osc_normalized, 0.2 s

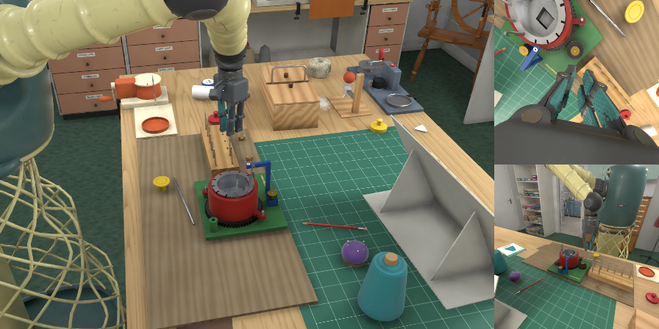R 626 -178 209, 0 -1 -100, -32 95 0, 16. Base. Camera 218 -1276 919, 31 75 -58, 92 -38 0

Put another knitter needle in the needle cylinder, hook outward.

[0.023, 0.081, -0.009, 0.011, 0.007, 0.218, 0.71, 0.000, 0.000, 0.000]
